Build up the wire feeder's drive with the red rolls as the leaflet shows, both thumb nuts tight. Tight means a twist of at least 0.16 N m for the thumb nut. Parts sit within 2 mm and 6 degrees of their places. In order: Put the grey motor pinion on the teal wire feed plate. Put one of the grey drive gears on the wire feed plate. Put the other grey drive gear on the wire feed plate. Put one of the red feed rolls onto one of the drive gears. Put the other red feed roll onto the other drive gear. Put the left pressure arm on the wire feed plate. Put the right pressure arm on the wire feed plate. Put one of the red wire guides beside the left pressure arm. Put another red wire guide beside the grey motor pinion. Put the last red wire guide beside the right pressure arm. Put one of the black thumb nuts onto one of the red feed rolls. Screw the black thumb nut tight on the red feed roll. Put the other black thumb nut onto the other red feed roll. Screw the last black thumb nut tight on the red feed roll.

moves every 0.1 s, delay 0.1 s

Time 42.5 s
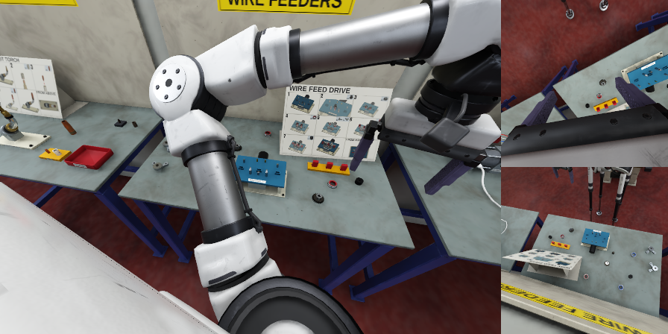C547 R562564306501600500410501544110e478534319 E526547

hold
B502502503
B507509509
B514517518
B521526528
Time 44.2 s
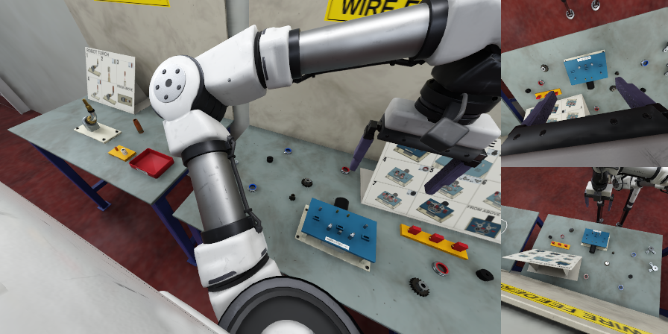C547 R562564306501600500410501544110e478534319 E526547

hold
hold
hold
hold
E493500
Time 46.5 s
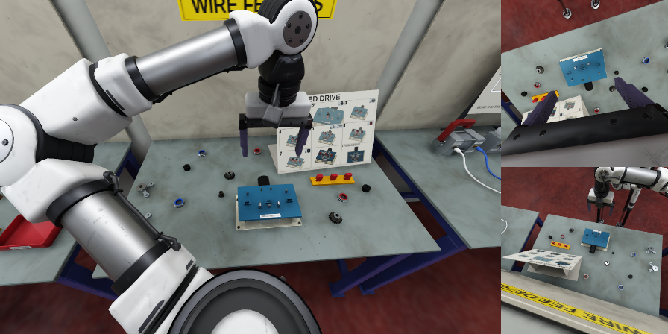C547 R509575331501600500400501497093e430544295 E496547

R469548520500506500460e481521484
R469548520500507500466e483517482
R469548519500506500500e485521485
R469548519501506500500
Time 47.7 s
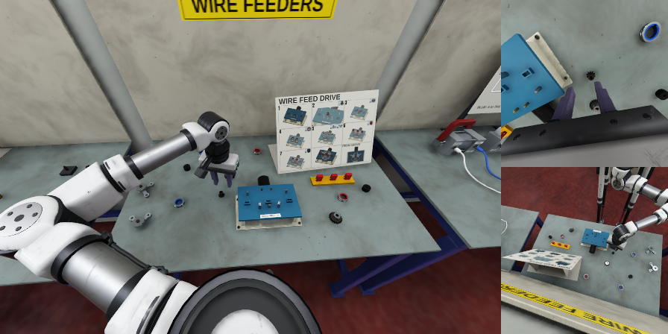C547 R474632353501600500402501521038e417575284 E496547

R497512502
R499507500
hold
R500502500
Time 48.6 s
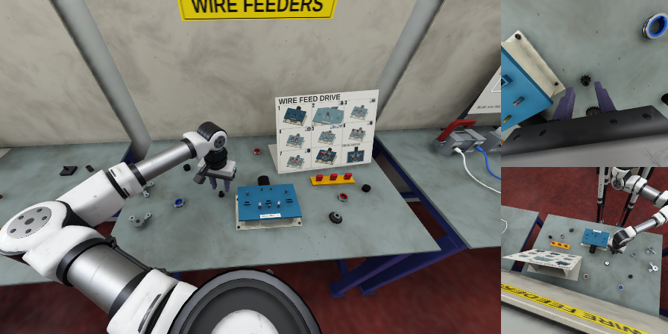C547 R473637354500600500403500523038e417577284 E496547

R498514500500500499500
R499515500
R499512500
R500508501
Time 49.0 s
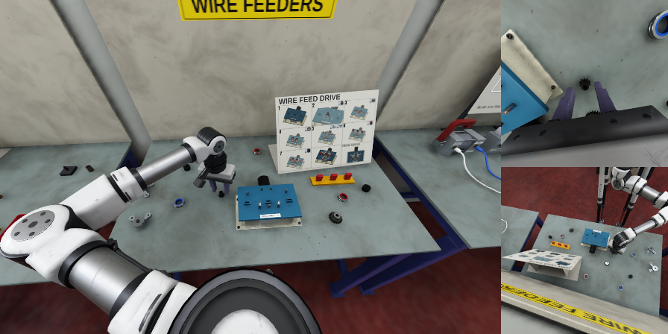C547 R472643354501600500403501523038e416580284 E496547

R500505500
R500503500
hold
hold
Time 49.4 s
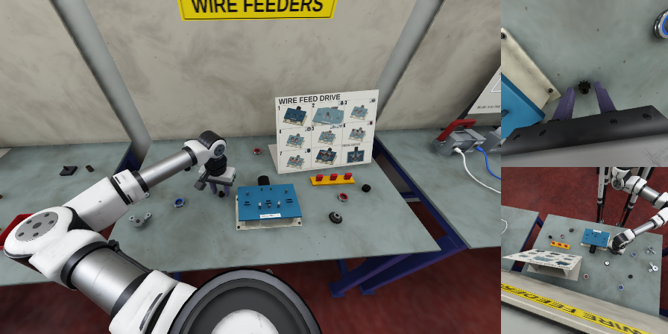C547 R472645354500600500403501523038e416581284 E496547

hold
R500500500501500500462
hold
R500500500500500500500
hold
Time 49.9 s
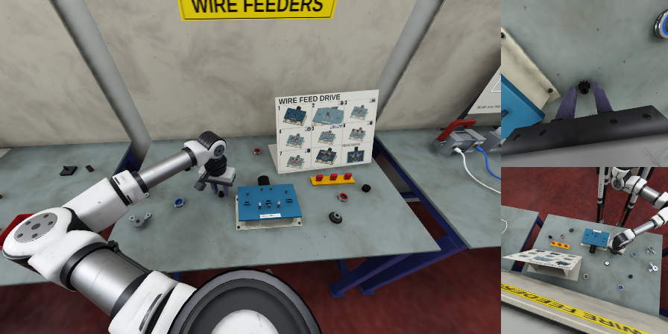C547 R472645354501600500403500523016e416581284 E496547

hold
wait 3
R500493500
R501484499500498500500
R505474497500488500500
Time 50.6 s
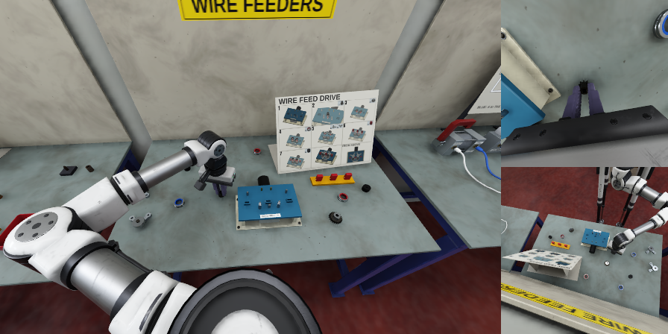C547 R472643354500600500403500522014e416579283 E496547

R510467495500476500500
R521464490499463500500
R529464485499454500500
R535466481499450500500
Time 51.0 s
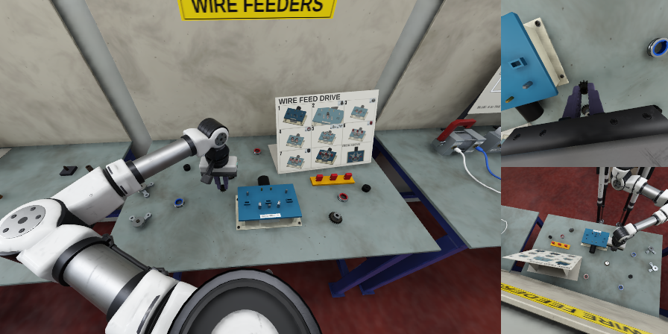C547 R478629351501600500401501483014e417571286 E496547

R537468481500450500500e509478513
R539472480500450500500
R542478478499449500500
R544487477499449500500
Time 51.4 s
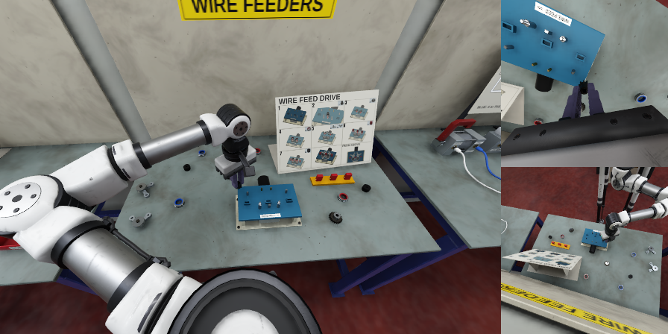C547 R494617343500600501436500423014e422561291 E496547

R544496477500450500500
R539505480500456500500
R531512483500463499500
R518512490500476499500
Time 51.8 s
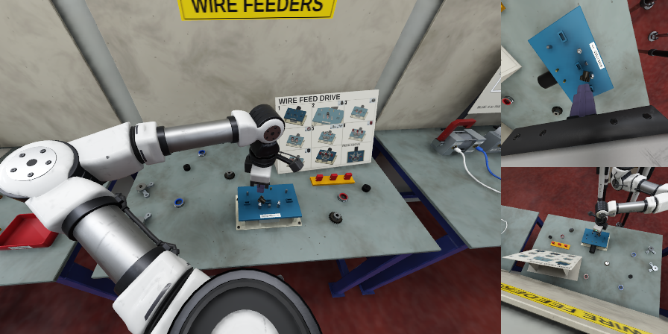C547 R511616335499600500497500400000e429553300 E496547

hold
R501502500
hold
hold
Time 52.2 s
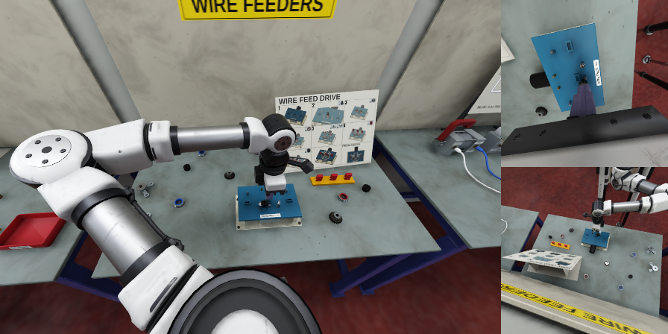C547 R514619333500600500511500401000e430552301 E496547

R499501500501499497534
R498502500502498492500
R497502499503497486500
R496503500503496482500
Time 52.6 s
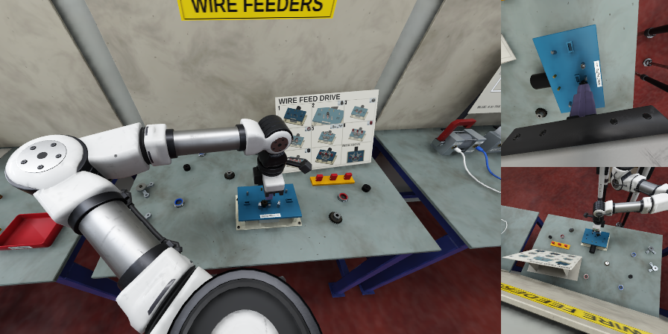C547 R513619333507600502513501401000e425557295 E496547

R495504499504495479500
R495504500505494476500
R495503500505494475500
R494502500505494476500
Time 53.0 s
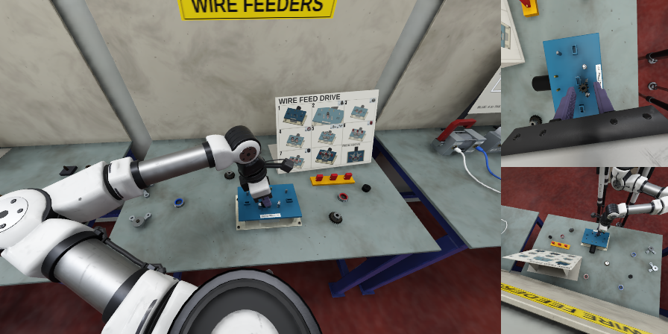C547 R511621333537592510521502402034e413576276 E496547

R495501500505494476500
R494501500505494477500
R495501500504496481500
R496501500503497487500
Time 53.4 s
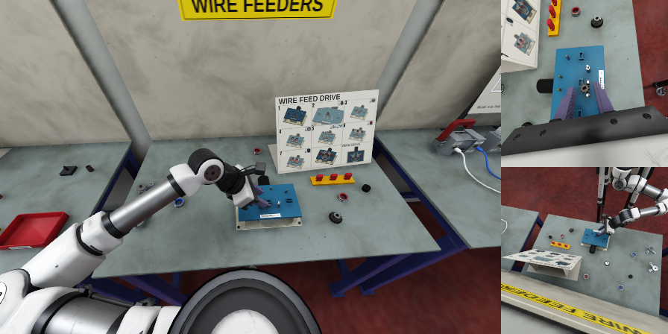C547 R508621333563575520530501405034e411597255 E496547

R498500500502498493500
R499500500501499496500
hold
hold
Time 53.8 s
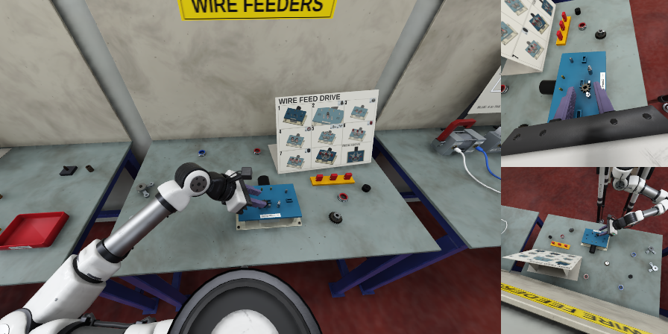C547 R508621333570567524532500405034e412602250 E496547

hold
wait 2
R502506501
R503511501
R505515502
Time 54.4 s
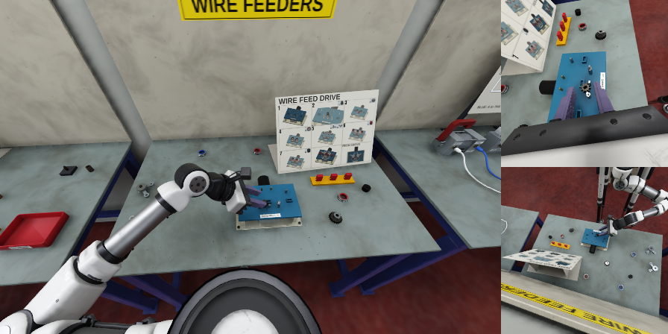C547 R508623333570567524532500405034e413603250 E496547

R505515502
R505512502
R504508502
R503505501
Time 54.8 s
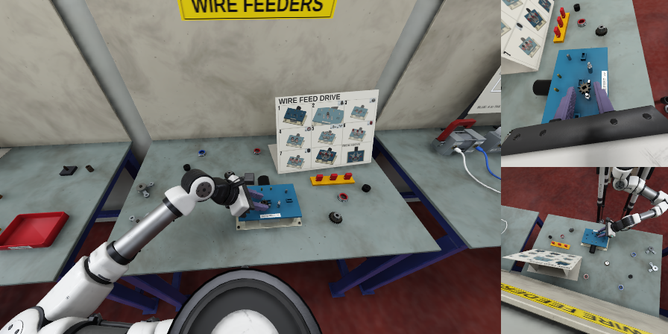C547 R510628334570567524532500405034e413605251 E496547

hold
hold
R500500500
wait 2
R500500500499500499466
hold
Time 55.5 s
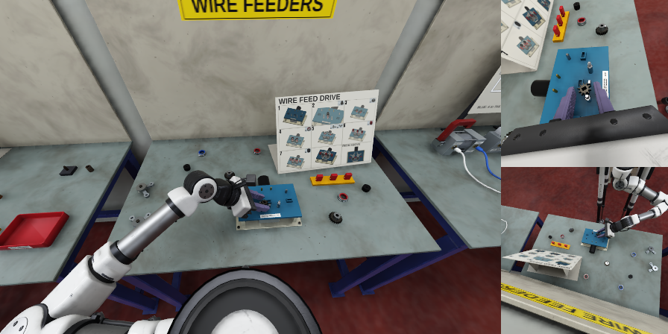C547 R511629334570567524532500405034e413605252 E496547

R500500500500500500500
R500500500
hold
hold
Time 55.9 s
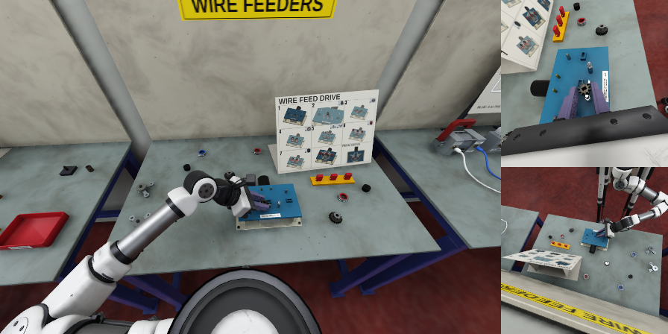C547 R511629334571567523532500405022e413605252 E496547

hold
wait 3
R500493500
R500485500
R498476501499499502500
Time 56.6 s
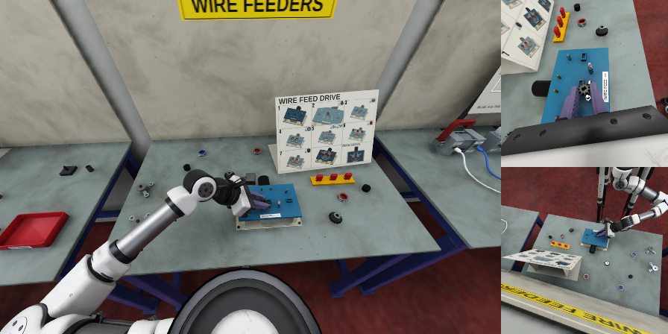C547 R511626334570567523532500405021e413604252 E496547

R494472504498498505500
R485478511495496513500
R475489518492494521500
R470496522490492525500
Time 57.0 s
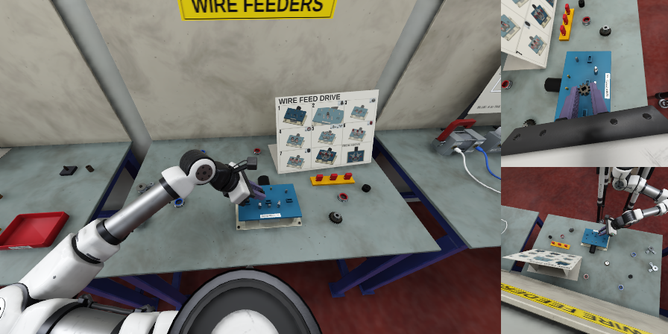C547 R505618338557579522537499407021e410587261 E496547

R469498522489492525500
R469501521488493525500
R469504521487493525500
R470505521487493525500
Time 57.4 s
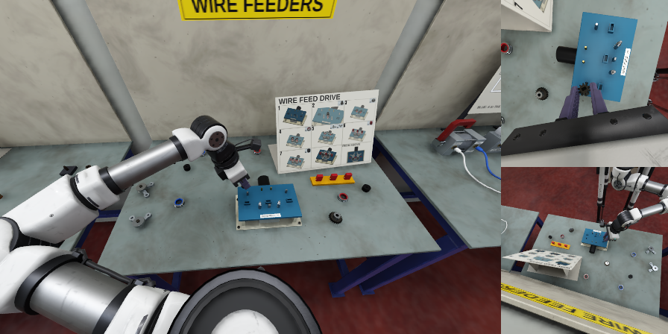C547 R492618347524597510547498412021e415564277 E496547

R470504521487493525500
R470504520487493525500
R470506520487493525500
R472513519485493524500
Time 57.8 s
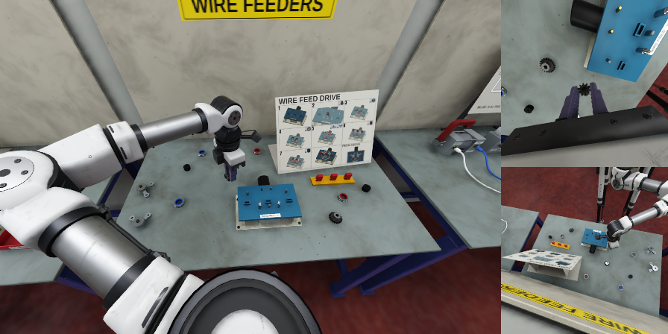C547 R480620355490599492556499417021e426551294 E496547

R474520517484492523500
R475524516483492522500
R476525516484493522500
R480530514485495519500e537516539
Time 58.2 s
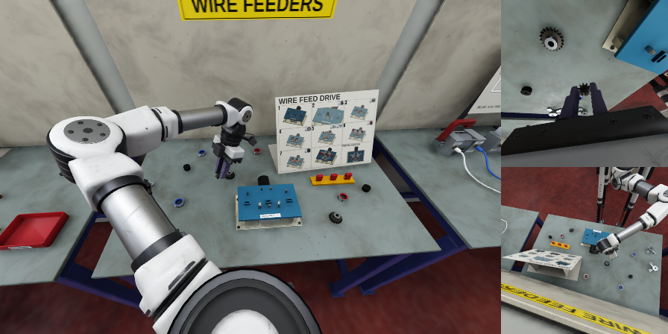C547 R470628362463587466566499425021e441553312 E496547

R484534511487497516500e534518533
R489531506492499510500e523519523
R495526502496500505500e511516512
R498519500
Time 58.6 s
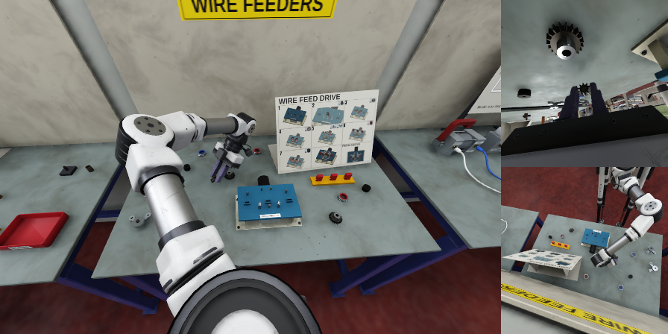C547 R465640365451574454568500427021e451559322 E496547

R500513500
R500507500
R499504499
hold
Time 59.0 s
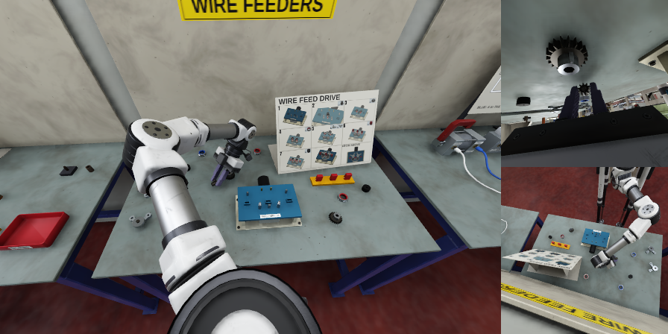C547 R465644365451574454568500427021e451562323 E496547

hold
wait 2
R500502500
R500504500
R500505500
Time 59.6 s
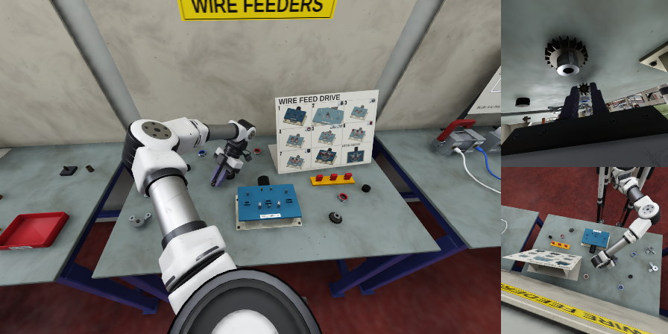C547 R465644365451574454568500427021e451562323 E496547

R500505500
R500504500
R500503501
R500500500
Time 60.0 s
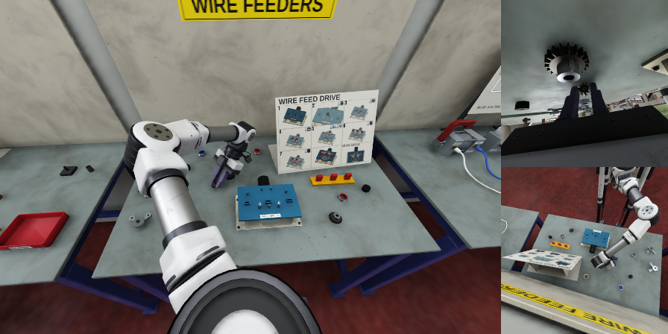C547 R465646365451574454568500427021e451563323 E496547

hold
hold
hold
hold
hold
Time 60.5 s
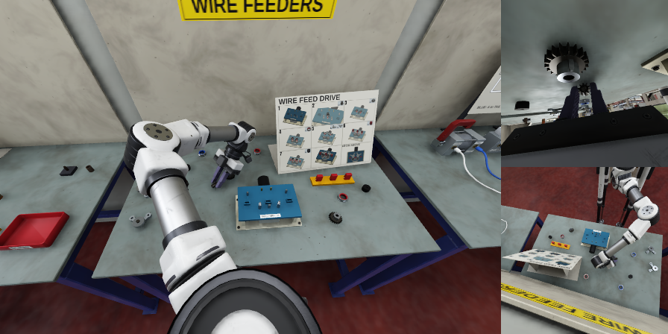C547 R465646365451574454568500427021e451563323 E496547

R500500501500500500517
hold
hold
hold
hold
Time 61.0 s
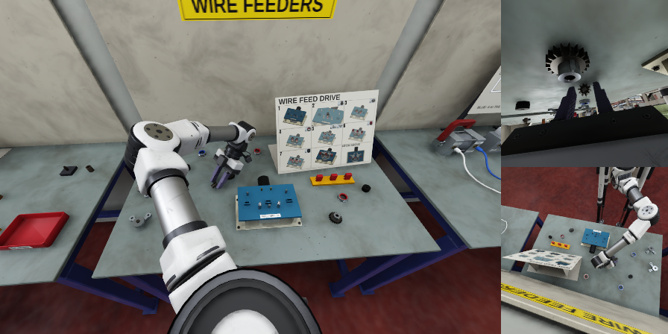C547 R465646365451574454568500427038e451563323 E496547

hold
hold
hold
R500499500501500499500
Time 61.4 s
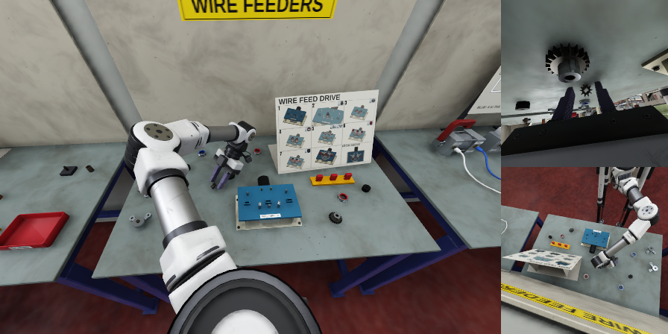C547 R465646365451574454568500427038e451563323 E496547

R500497500504500496500
R500495499508501491500
R500495498514501484500
R499496498518500479500
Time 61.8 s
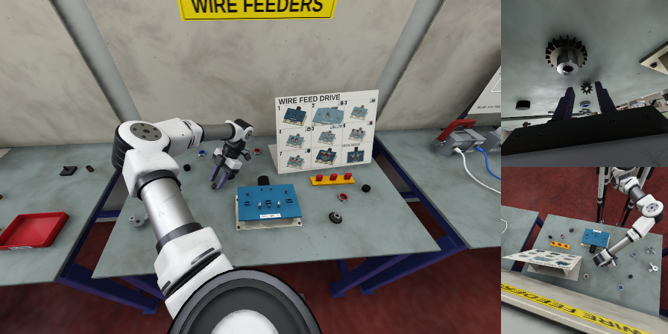C547 R465644365460584464567500426038e444559317 E496547

R498498498521500476500
R499499498522500475500
R499498499522500475500
R499498499522500475500
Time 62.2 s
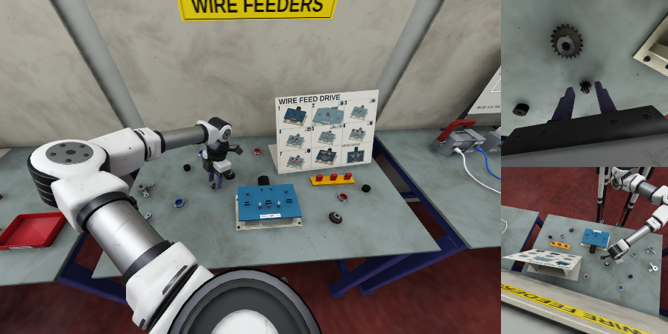C547 R464643364491599493567500426038e425558295 E496547

R499500498522500474500
R499501497522500474500
R498501497522500474500
R498500497522500475500
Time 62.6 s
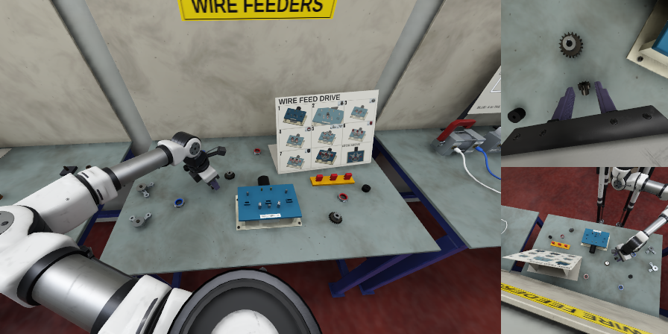C547 R464643363526594523567500426038e412572269 E496547

R497499497523500475500
R497499497521500476500
R496499498517499481500
R498499499512499486500
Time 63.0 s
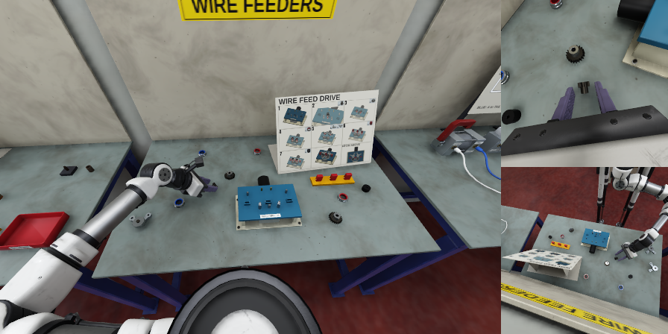C547 R462643362552570548568500426038e411596246 E496547

R499499499507500492500
R499500499504501495500
hold
hold
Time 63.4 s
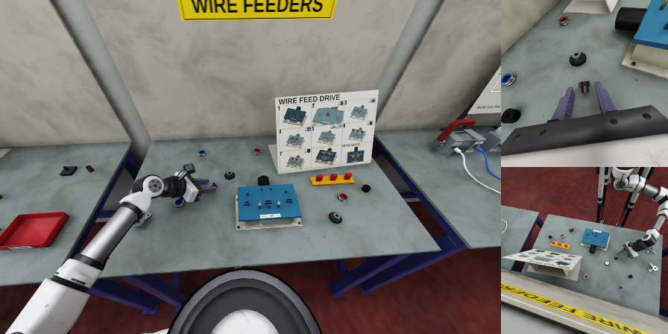C547 R461643361558562553567500426038e413604242 E496547

R501500500500500500500
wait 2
R500501500498500502500
R500501500496501505500
R499503500492503510500
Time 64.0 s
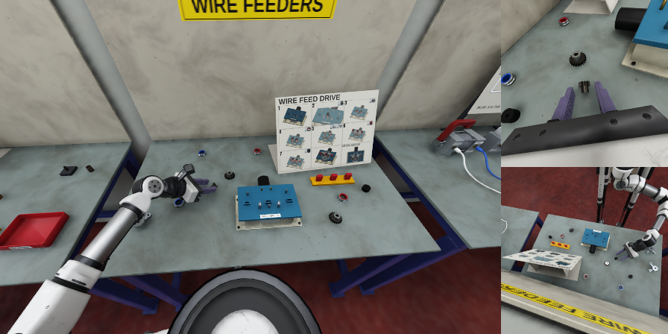C547 R462643361557564552567500426038e412601243 E496547

R498504500489504513500
R499505500487504515500
R499505500487504516500
R499504500491503512500
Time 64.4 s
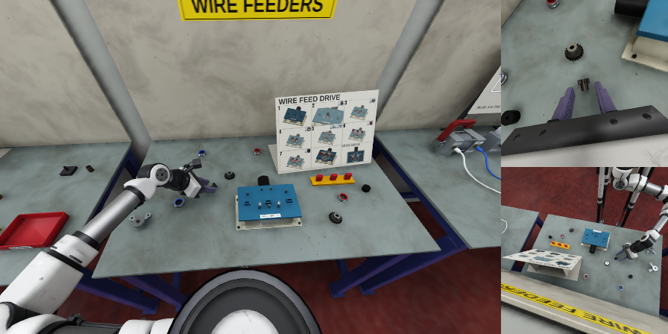C547 R461644361546580538563500422038e410586255 E496547

R499505501495502507500
R500506501
R501505501
R501503500499500500500
